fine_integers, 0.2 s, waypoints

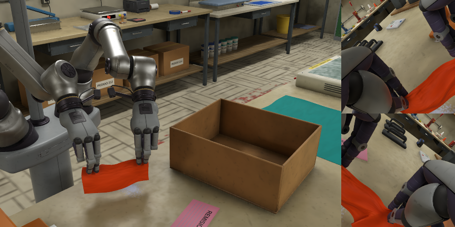R 537 -300 101, 14 -9 -99, 86 -48 17, 0, tips 17 43 138, 23 59 139, 5 55 138, -11 28 71. L 621 -203 100, 8 -16 -98, -65 74 -17, 0, tips 17 -43 137, 23 -58 138, 6 -55 137, -11 -28 71. Camera 1109 -880 608, -46 78 -42, 86 50 0
53749,-30026,10149,25764,15171,1155,0,1652,4336,13819,2302,5863,13898,550,5548,13812,-1102,2795,7055,62054,-20293,9973,-10881,29166,-2801,0,1694,-4349,13696,2295,-5759,13809,550,-5494,13711,-1102,-2803,7068

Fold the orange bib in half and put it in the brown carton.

52548,-29093,10176,26088,16021,844,0,2010,7570,12433,2187,4088,13163,550,4178,13014,-1085,2733,7142,60487,-18971,10042,-11716,29306,-1747,0,2001,-7206,12434,2182,-4235,13136,550,-4356,13058,-1086,-2778,7110
